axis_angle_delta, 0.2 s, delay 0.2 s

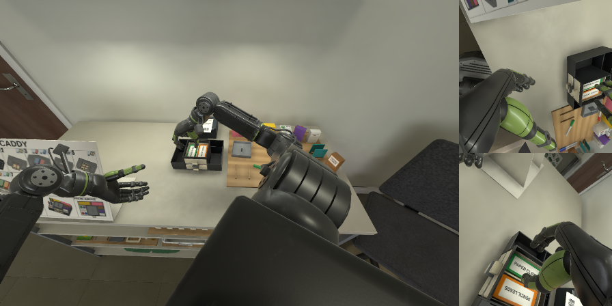R 476 -397 133, 1 -4 -100, 87 49 -1, 48, tips 15 15 124, 23 78 126, 6 79 125, -10 41 66, -21 39 59. L 464 -177 178, -46 -85 -24, -27 -12 95, 96, tips 15 12 123, 21 -106 124, 4 -106 125, -13 -107 122, -28 -104 102. Base. Head -58 47. Camera 66 -71 620, 36 -58 -73, -85 -53 0

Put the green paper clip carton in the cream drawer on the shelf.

right position: 0.0 0.0 0.0; gripper: 3.4; thumb: 0.0 0.7 0.0; index: 0.0 -1.0 0.0; middle: 0.0 -0.9 0.0; ring: 0.0 0.0 0.0; little: 0.0 0.0 0.0
left rotation: 0.41 -0.91 -0.08 0.1; thumb: 0.0 0.0 0.0; index: 0.0 0.0 0.0; middle: 0.0 0.0 0.0
base: 0.0 0.0 0.0
